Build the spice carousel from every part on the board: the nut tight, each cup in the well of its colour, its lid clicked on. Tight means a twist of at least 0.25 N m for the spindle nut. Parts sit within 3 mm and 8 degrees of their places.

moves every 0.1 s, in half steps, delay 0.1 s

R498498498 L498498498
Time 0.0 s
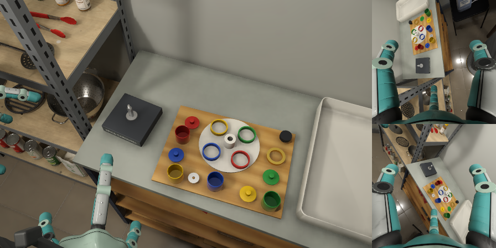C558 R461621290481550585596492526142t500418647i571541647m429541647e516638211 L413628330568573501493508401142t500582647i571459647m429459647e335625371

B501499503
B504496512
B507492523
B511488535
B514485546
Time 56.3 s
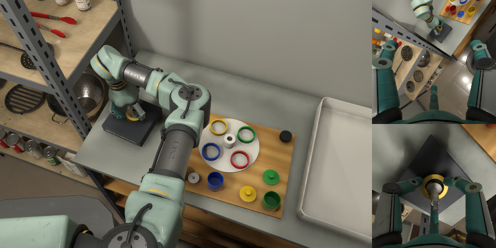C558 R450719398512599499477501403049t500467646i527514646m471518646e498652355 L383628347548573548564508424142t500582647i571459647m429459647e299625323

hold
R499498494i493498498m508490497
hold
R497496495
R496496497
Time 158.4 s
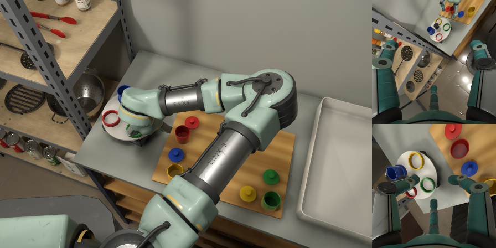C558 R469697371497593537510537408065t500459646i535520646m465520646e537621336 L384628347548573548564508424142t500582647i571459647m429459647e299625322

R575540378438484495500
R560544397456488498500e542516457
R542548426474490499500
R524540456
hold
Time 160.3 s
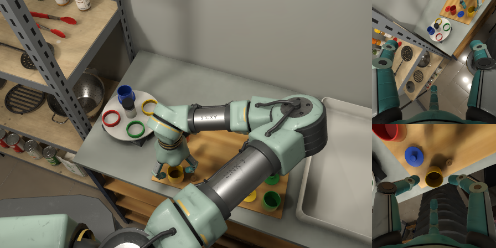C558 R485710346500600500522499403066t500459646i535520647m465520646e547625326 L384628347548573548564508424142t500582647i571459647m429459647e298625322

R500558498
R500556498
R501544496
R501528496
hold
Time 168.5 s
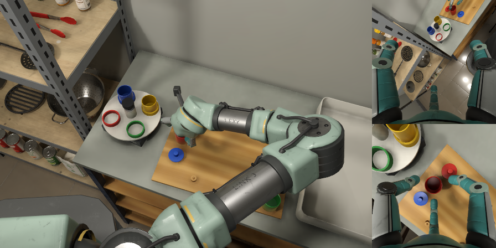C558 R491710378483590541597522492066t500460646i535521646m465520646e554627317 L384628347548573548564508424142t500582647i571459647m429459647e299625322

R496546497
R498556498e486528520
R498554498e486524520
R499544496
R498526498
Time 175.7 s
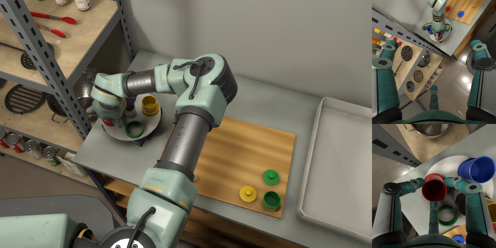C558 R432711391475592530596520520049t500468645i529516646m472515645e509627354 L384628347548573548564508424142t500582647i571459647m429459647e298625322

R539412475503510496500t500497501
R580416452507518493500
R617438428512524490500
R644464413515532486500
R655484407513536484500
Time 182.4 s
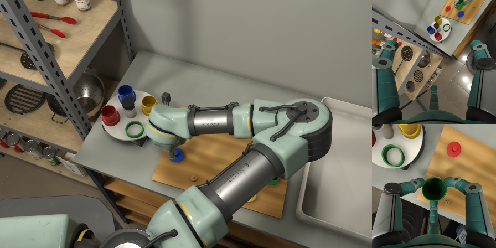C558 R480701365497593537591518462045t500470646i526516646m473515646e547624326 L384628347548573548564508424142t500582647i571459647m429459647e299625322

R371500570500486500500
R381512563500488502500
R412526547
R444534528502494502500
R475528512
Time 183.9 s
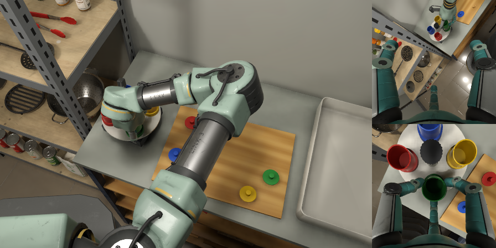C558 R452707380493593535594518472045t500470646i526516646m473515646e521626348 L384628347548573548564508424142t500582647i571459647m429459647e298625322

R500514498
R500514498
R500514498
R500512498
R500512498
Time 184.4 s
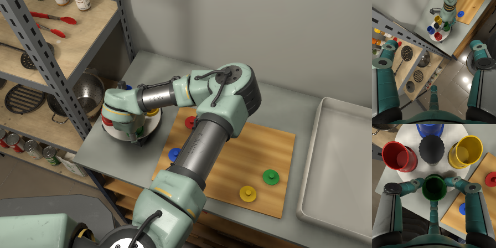C558 R452710381493594535594518472045t500470646i527515647m474515646e520628348 L384628347548573548564508424142t500582647i571459647m429459647e298625322

R501512496
R501510496
hold
Rt500506499i491495497m507496498
Ri490495497
R500498498
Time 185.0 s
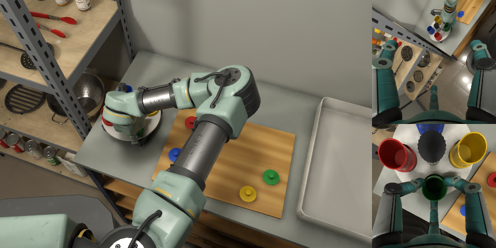C558 R452712380493593535594518472044t500470646i528515647m475515645e520630349 L384628347548573548564508424142t500582647i571459647m429459647e298625322

hold
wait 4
R502498498t500506498i491496497m506496498
R502496498t500502499i497498499m502499499
R502494498t500499500i501500500m499500500
R502490498t500498500i502501500m499501500
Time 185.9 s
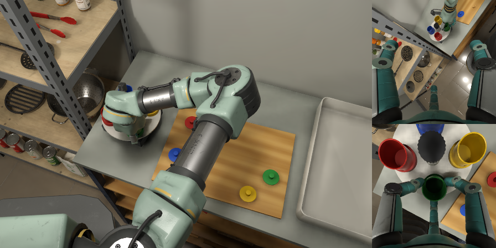C558 R452712380493594535594518472045t500470646i528515647m474515646e520630348 L384628347548573548564508424142t500582647i571459647m429459647e298625322

R502476498t500497500i503501500m498502500
R507462495498504500500t500496500i504502500m497502500
R532446481489510502500t500491500i507504500m492505501
R565442465479518502500i505504500
R607462447467530502500
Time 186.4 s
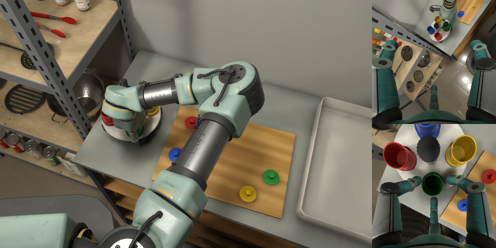C558 R454706379493594532594517469059t500462647i534518647m469518646e522627348 L383628347548573548564508424142t500582647i571459647m429459647e298625322

R634492433457540500500
R643526429456542498500
R634548433458540496500
R599560449468530496500
R561560465478520496500
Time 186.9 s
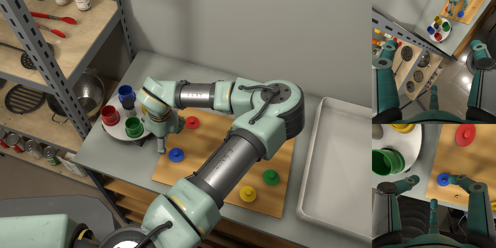C558 R480708367499600507582505444066t500459647i535520647m465520647e539625335 L384628347548573548564508424142t500582647i571459647m429459647e298625322

R528544481
hold
hold
hold
hold
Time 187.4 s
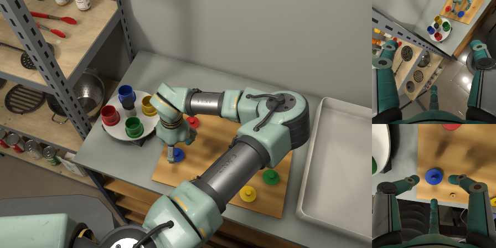C558 R485715363500600500579500438066t500459647i535520647m465520647e542629332 L384628347548573548564508424142t500582647i571459647m429459647e298625322

R500510498t500504500i496498500m504498500
R498524498500500502500t500512500i489494500m510494500
R498538498t500512500i489494500m510494500
R498544498t500512500i489494500m510494500
R500542498t500505499i492496498m507496498e488522510
R500538498t500502500i497498500m502498500e488520510
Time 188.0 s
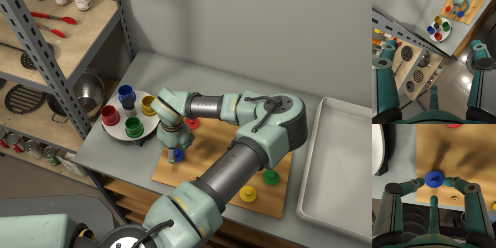C558 R485720363500600500579500438042t500472647i525515647m475515647e542632332 L384628347548573548564508424142t500582647i571459647m429459647e298625322

R500524498t500505498i493496497m507496497e490512508
Rt500512496i486491493m514492494
R498502498t500501500i498498499m502499500
Rt500504499i494497498m506497498
Rt500494503i509505504m492504504
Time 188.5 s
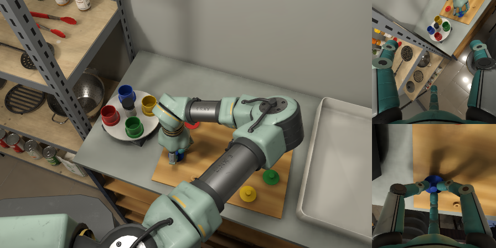C558 R485725363500600500579500438017t500481644i513507642m487508643e541635333 L384628347548573548564508424142t500582647i571459647m429459647e298625322

R500498498
Rt500500502i502501503m498501503
Rt500511500i492496501m508496501
Rt500503499i497498499m504498499
Rt500502500i498499500m502499500
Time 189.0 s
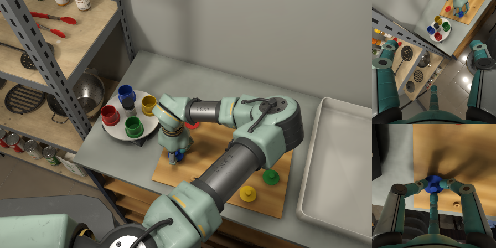C558 R485725363499600500579500438024t500480647i517510647m483510647e541635333 L384628347548573548564508424142t500582647i571459647m429459647e298625322

Rt500501500i499500500m501499500
Rt500506499i494496498m507496498
Rt500503500i498499500m503499500
Rt500501500i499499500m502499500
Rt500504498i495497497m506497497
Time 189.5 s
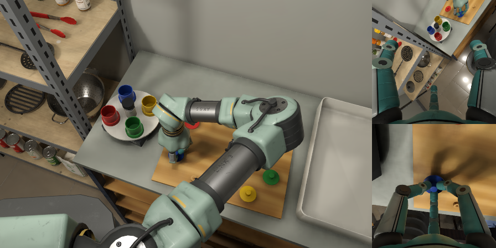C558 R485725363499600500579500438013t500485646i513507646m488507646e541635333 L384628347548573548564508424142t500582647i571459647m429459647e298625322

Rt500509496i489494494m511493494
R498496498t500510495i488493493m512492492
R498482498m511493493
R498464500i489494494
R493432505
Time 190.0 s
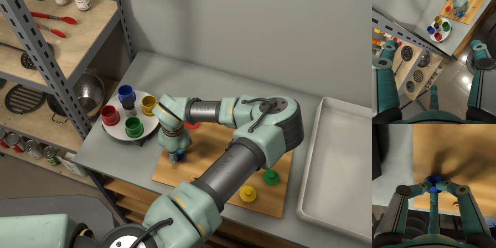C558 R485725363499600500579500438011t500486646i512506645m489506646e541635333 L384628347548573548564508424142t500582647i571459647m429459647e298625322

R485406514
R470390533
R451388554
R433400575
R421414589
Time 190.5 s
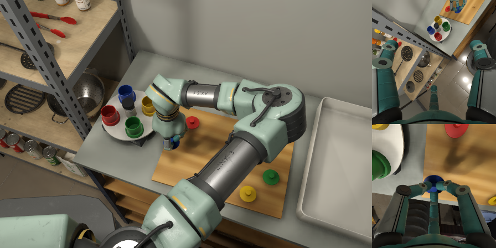C558 R481708368499600500579501438011t500486646i512507645m489506646e539626335 L384628347548573548564508424142t500582647i571459647m429459647e298625322

R413430598
R410444603500500498500
R405454607
R405464609
R403474608
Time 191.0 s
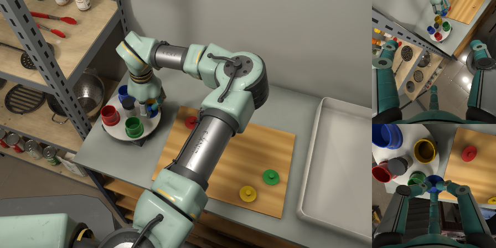C558 R465695388500600500579500438011t500486646i511507645m489506646e520619348 L384628347548573548564508424142t500582647i571459647m429459647e298625322

R405486609
R413510600
R425532586
R449548558
R474552530
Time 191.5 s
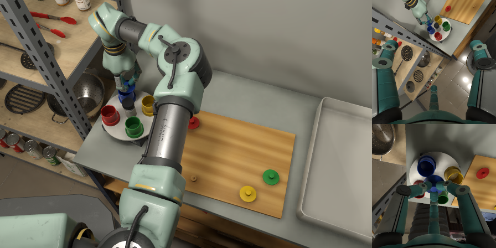C558 R446694409500600499579499438011t500486646i511507645m489506646e493621358 L383628347548573548564508424142t500582647i571459647m429459647e298624322

R494540509
Rm510492494
hold
hold
R500498498
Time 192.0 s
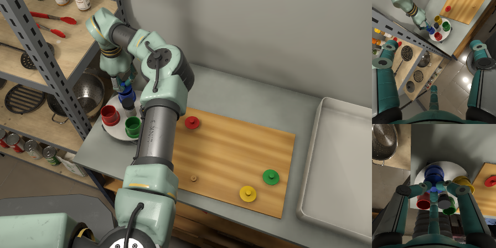C558 R443701413500600500579500438011t500486646i511507645m489506646e487626359 L384628347548573548564508424142t500582647i571459647m429459647e298624322

hold
hold
hold
R503502496502500502500
R505506497
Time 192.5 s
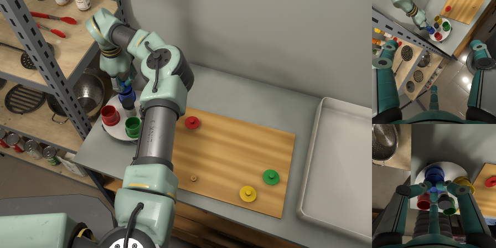C558 R443701413500600500579500438011t500486646i511507645m489506646e487627359 L383628347548573548564508424142t500582647i571459647m429459647e298624322

R505510497
R503512496
R503514496
R503514496
R503514496
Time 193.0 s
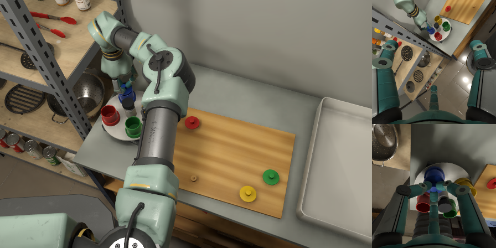C558 R443704413499600501579501438011t500486646i511507645m489506646e487628359 L383628347548573548564508424142t500582647i571459647m429459647e298624322

R501512496
R501514496
R501516496
hold
hold
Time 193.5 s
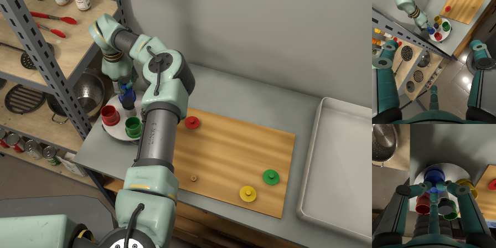C558 R443705413499600501579501438010t500487645i511507645m489506645e487629359 L384628346548573548564508424142t500582647i571459647m429459647e298625322

R502498498
hold
hold
Ri490493495
hold
hold
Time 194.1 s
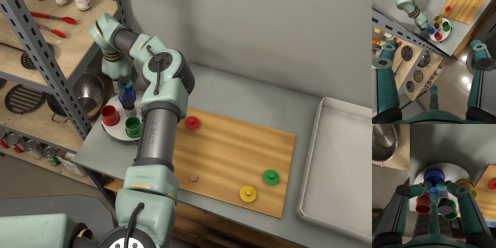C558 R443705413499600500579501438010t500487645i511507645m489506646e487629359 L383628347548573548564508424142t500582647i571459647m429459647e298625322

R501500496t500505498i494495497m506495497
R501498496t500501499i499499499m501499499
R501496496t500499500i501501500m499501500
R501492496t500498500i502501500m498501500
R503478496t500497500i503502500m497502500
R507464493502500500500t500493500i506503500m493503500
R527452474510500502500t500493500i507504500m493504500
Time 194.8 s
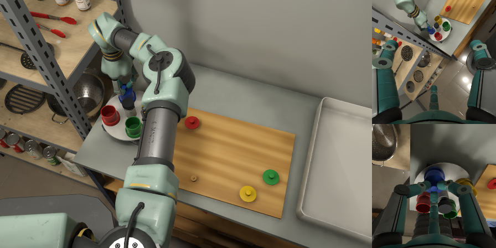C558 R443704413499600501579501438017t500483646i514509646m486508646e487628359 L383628347548573548564508424142t500582647i571459647m429459647e298625322

R551446454518500503500t500494501i506503501m494503501
R573456436528500503500
R583472426538500505500
R586486418544500504500t500499500m499501500
R594496411548500503500
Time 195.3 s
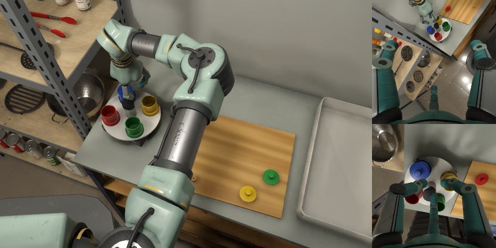C558 R454696404498598517579512439032t500476647i521512646m480512647e507621354 L384628347548573548564508424142t500582647i571459647m429459647e298624322

R607506396553500500500
R619512384549500497500
R629516375534502492500
R631516374514502488500
R635518376497504485500
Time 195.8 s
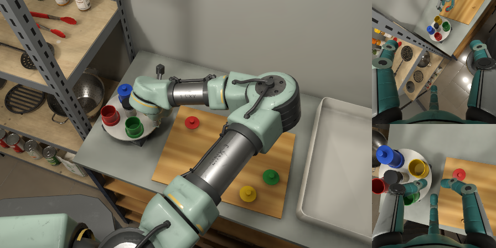C558 R477698384501588547579528445033t500476646i521512646m479512646e537622336 L384628347548573548564508424142t500582647i571459647m429459647e298625322

R636520379482504485500
R636520381472504487500
R636520381463504491500
R638520381456502496500
R638522381451502503500
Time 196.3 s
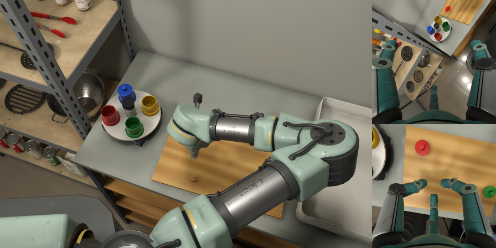C558 R505702361510594534579513440033t500476646i521512646m479512646e556624312 L384628347548573548564508424142t500582647i571459647m429459647e298625322

R637524383451500511500
R633530386457500514500
R623538393465500516500
R604544407475500514500
R573548432
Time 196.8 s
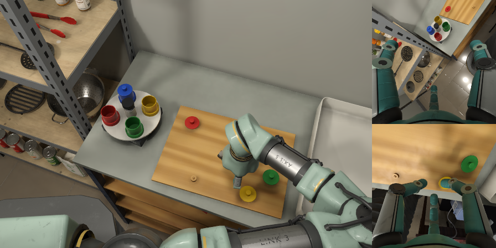C558 R532709338502600505579501438033t500476646i521512646m479512646e567631280 L384628347548573548564508424142t500582647i571459647m429459647e298625322

R544542457
R520526479
hold
R501502496
hold
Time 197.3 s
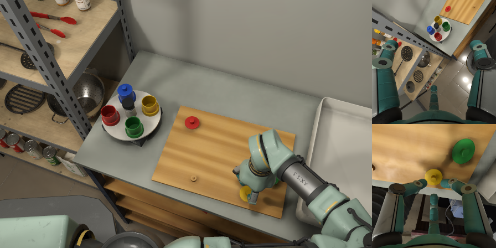C558 R539715331499600501579501438033t500476646i521512646m479512646e567635269 L384628347548573548564508424142t500582647i571459647m429459647e298625322

hold
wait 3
R496496499
hold
hold
hold
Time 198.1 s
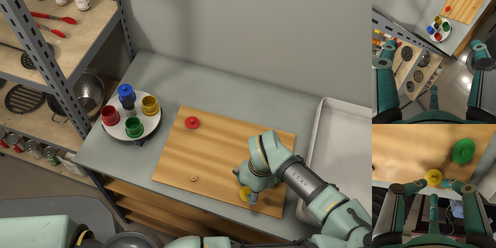C558 R539716331500600501579501438033t500476646i521512646m479512646e567635269 L384628347548573548564508424142t500582647i571459647m429459647e298625322

R498508498498500500500
R498520500
R498536500
R498544500
R498542498
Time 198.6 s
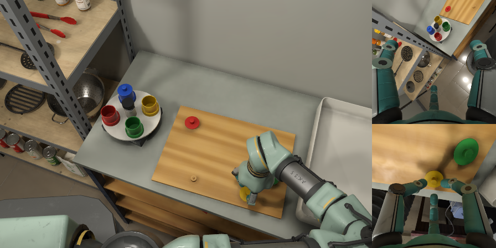C558 R539719331500600500579500438033t500476646i521512646m479512646e567634272 L384628347548573548564508424142t500582647i571459647m429459647e298625322

R498534498
R497520495
hold
hold
R498498498
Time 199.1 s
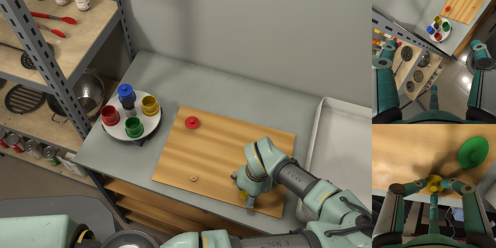C558 R539725331500600500578500438033t500476646i521512646m479512646e567634275 L384628347548573548564508424142t500582647i571459647m429459647e298625322

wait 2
Rt500508500i493496500m507496500
Rt500512500i490494500m510494500
Rt500507500i495497500m506497500
Rt500504498i494497497m506497497
Rt500503500i497498500m503498500
Rt500503499i496497498m504498498
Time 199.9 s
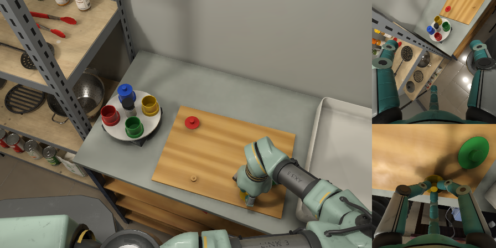C558 R539725331500600500579500438015t500485646i513508646m487508646e567634275 L384628347548573548564508424142t500582647i571459647m429459647e298625322

Rt500507497i491495496m508495496
Rt500510495i486492492m513492492
R498488498t500510495
R498474498
R488452508i488493493
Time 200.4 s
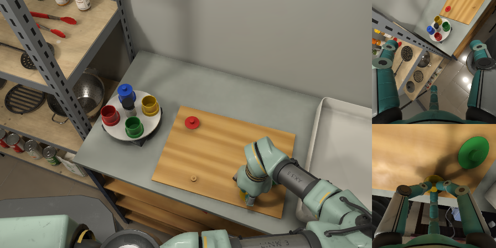C558 R539725331500600500578500438011t500487646i511507646m489506645e567634275 L384628347548573548564508424142t500582647i571459647m429459647e298625322

R471430525
R444420549
R422424571
R403436586e478474628 Le500502502
R395446595
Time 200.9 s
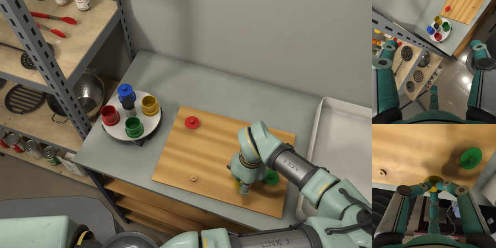C558 R532713337500600500578500438011t500487646i511507646m489506645e567632280 L384628347548573548564508424142t500582647i571459647m429459647e298625322

R389456597
R386464599
R386468599
R386470599
R386470601
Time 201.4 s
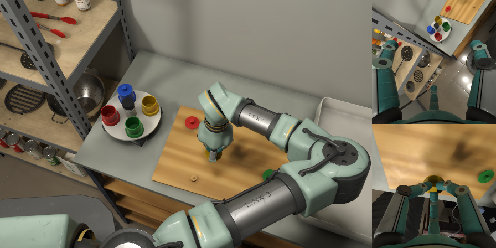C558 R511705357500600499579500438011t500487646i511507646m489506645e558627308 L384628347548573548564508424142t500582647i571459647m429459647e299625322

R386470601
R386470601
R386472601
R386474601
R386476601m512494494
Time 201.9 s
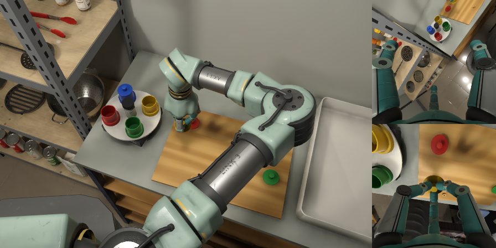C558 R489700378500600499578499438010t500487646i511507646m489506645e541624333 L384628347548573548564508424142t500582647i571459647m429459647e299625322

R388484599
R393492596
R410508579
R439524554
R466530528
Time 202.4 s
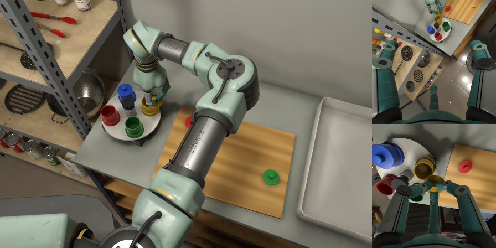C558 R467698397500600499579499438010t500487646i511507646m489506646e517624350 L384628347548573548564508424142t500582647i571459647m429459647e299625322

hold
hold
hold
hold
hold
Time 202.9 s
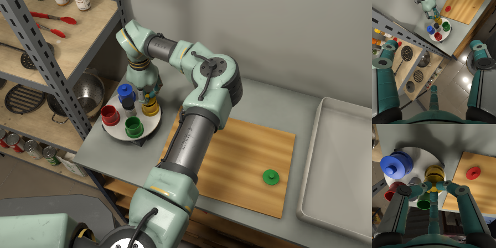C558 R463702401500600499579500438010t500487646i511507646m489506646e512627353 L384628347548573548564508424142t500582647i571459647m429459647e298625322

R500498498
hold
R503498496
R505498497500500498500
hold
hold
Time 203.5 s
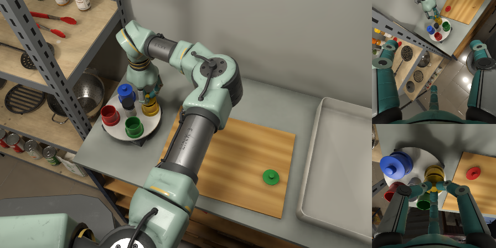C558 R463702401500600500579500438010t500487646i511507646m489506646e512627352 L384628347548573548564508424142t500582647i571459647m429459647e298625322

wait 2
R500500498
R500502500
R500506498
R500508498
R500512498
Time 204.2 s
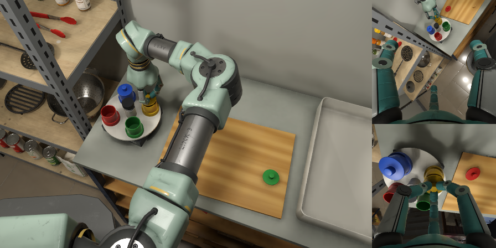C558 R463702402501600500579499438010t500487646i511507646m489506646e512627353 L384628347548573548564508424142t500582647i571459647m429459647e298625322

R500512498
R500514498
R501514496
R501514496
R501514496i488492493
